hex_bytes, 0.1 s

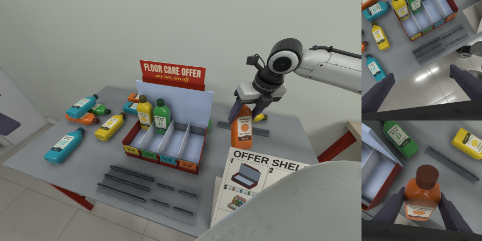R 232 366 403, -3 97 25, 99 -1 13, 70. L -321 151 193, 16 97 21, 79 0 -61, 128. Base. Head -30 43. Camera 588, 0 68 73, 100 0 0

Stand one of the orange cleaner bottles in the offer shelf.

8357AD7C37D488C888879800800800800800800000800800800800800
